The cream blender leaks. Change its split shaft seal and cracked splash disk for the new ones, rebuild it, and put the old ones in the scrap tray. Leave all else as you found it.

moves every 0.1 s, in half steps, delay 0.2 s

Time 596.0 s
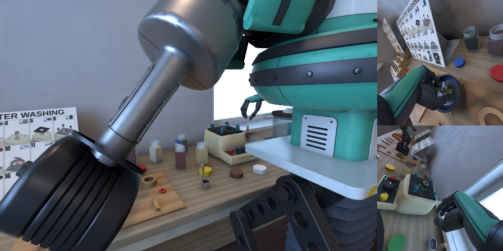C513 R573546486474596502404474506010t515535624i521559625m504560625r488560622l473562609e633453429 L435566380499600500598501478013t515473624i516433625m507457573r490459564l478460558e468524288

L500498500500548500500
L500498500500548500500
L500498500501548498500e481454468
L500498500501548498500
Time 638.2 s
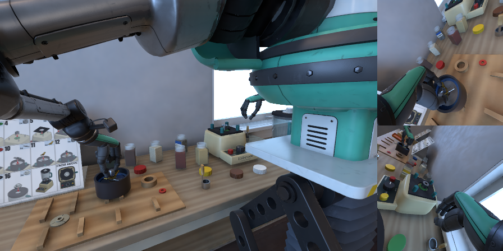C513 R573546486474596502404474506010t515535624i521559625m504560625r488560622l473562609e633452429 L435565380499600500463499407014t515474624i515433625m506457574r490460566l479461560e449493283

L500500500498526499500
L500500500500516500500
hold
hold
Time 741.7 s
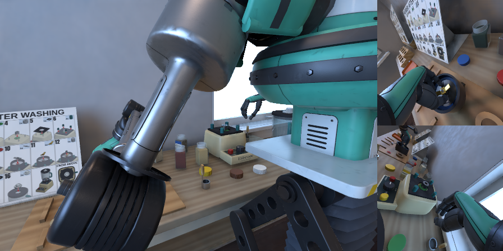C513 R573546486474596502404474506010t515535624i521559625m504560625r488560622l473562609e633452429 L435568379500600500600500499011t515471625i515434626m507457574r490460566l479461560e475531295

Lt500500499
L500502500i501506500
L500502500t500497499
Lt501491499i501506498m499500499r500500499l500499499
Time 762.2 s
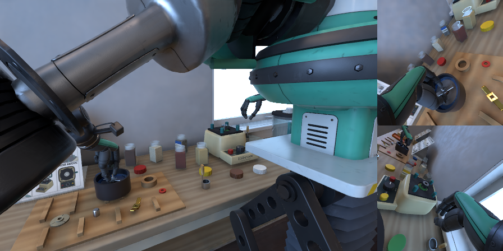C513 R573546486474596502404474506010t515535624i521559625m504560625r488560622l473562609e633452429 L436568379500600500487500401008t515470623i516437624m506456573r490460565l479461559e460508278

Lt500495499i500506499l500500497
L500504500t499502501i499497501m500500502r500500502l500500502
L500504500m500500502r500500502l500500502
L500504500t500504501m500500502r500500502l500500502
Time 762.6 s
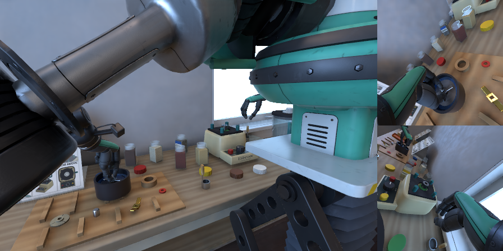C513 R573546486474596502404474506010t515535624i521559625m504560625r488560622l473562609e633452429 L436569379500600500487500401003t515467623i516440625m506457572r490460564l479461557e460508279

L500504500i500499500m500500501r500500501
hold
L500504500
L500504500
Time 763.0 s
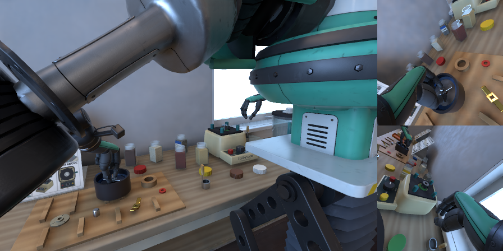C513 R573546486474596502404474506010t515535624i521559625m504560625r488560622l473562609e633452429 L436570379500600500487500401009t515470624i515436625m507457574r490460566l479461559e461508279

L500504500
L501504498
L501504498
L501504498
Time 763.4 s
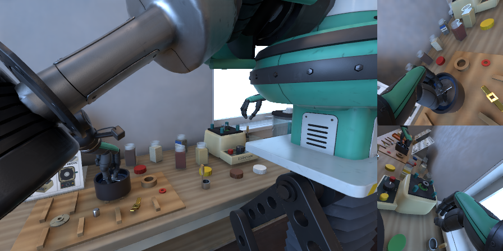C513 R573546486474596502404474506010t515535624i521559625m504560625r488560622l473562609e633452429 L436570379500600500487500401009t515471624i515436625m507457574r490460566l479461559e461509279

hold
L500500500
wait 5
Lt500497500
L500500500t500495500
hold
Lt500498499i500503499
Lt500495498i501508498m500500497r500500498l500499498
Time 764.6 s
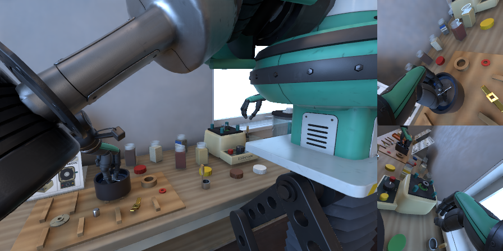C513 R573546486474596502404474506010t515535624i521559625m504560625r488560622l473562609e633452429 L436571379500600500487500401007t515468624i515437625m507457574r490460566l479461559e461509279

Lr500500497l501500497
Lt501494499i501506499m500500497r500500497l501500497
L500500500m500500497r500500497l501500498
Lm500500497r500500497l500500498
Lt500494498i501506498m500500497r500500497l500500498
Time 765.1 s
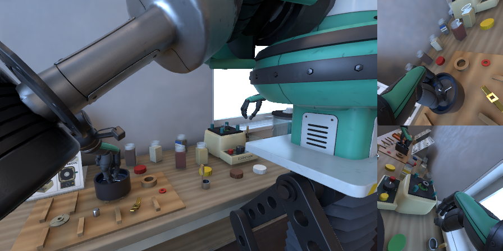C513 R573546486474596502404474506010t515535624i521559625m504560625r488560622l473562609e633452429 L436570379500600500487500401005t515467624i516439625m507456570r490460562l479461556e461509279

Lt500494498m500500497r500500497l500499498
L500500500
Lm500500497r500499498l500499499
L500498500
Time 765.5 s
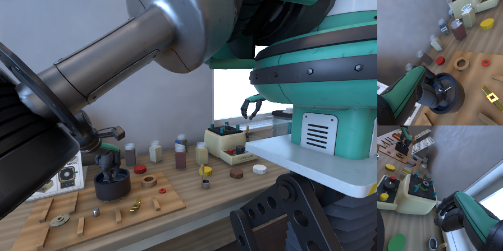C513 R573546486474596502404474506010t515535624i521559625m504560625r488560622l473562609e633452429 L436570379500600500487500401003t515467624i516440624m507456566r490460559l479460553e461509279

L500496500
L500494500m500499500r499498499l500499499
L500494500t500497500i500502500r499499500
L500494500m500500502r500500501l500500501
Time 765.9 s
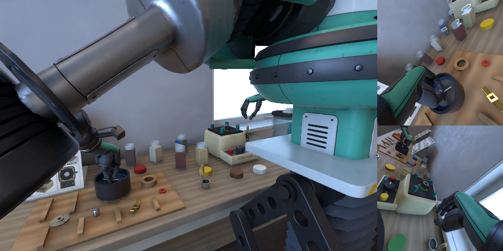C513 R573546486474596502404474506010t515535624i521559625m504560625r488560622l473562609e633452429 L436570379500600500487500401003t515466624i516440624m507456564r490459558l479459552e461508279

Lr500500502
L502496501i500503499m500500502r500500502l501501502
hold
hold
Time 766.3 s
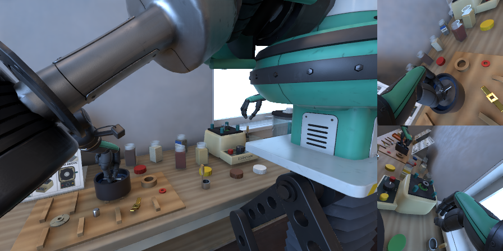C513 R573546486474596502404474506010t515535624i521559625m504560625r488560622l473562609e633452429 L436569379500600500487500401004t515466624i516440625m507456566r490458560l479459554e460508279

hold
L499496502
L499494502
L499492502
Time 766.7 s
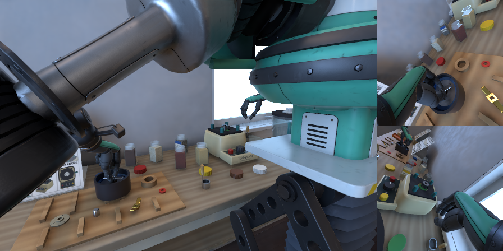C513 R573546486474596502404474506010t515535624i521559625m504560625r488560622l473562609e633452429 L436569379500600500487500401004t515466624i516440625m507456567r490458560l479460554e460508279

L500490500t501496499m499500501
L501490498
L501490498
L501492498
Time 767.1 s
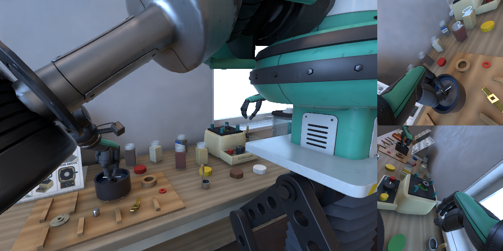C513 R573546486474596502404474506010t515535624i521559625m504560625r488560622l473562609e633452429 L436567379500600500487500401003t515466624i516440625m506456567r490458560l479460554e460508279

L500490500
L500490500
L500490500
L502492501
